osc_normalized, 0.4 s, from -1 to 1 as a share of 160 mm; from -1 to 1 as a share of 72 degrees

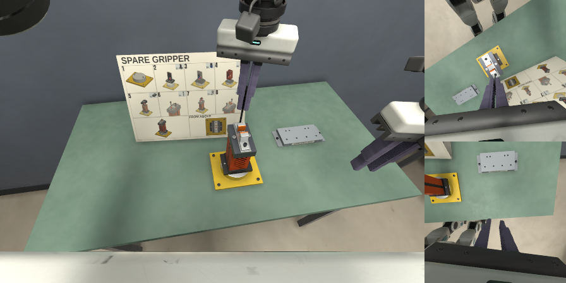R 335 -349 1003, 0 0 -100, -6 -100 0, 24. L 464 -75 1068, -1 0 -100, 23 97 0, 4. Base. Head 0 54. Camera 143 0 1359, 58 0 -81, 0 -100 0

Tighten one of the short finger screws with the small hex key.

[0.000, 0.000, 0.000, 0.000, 0.000, 0.000, 0.62, -0.007, 0.010, -0.005, 0.005, -0.001, 0.638, 1.00, 0.000, 0.000, 0.000, 0.000, 0.000]
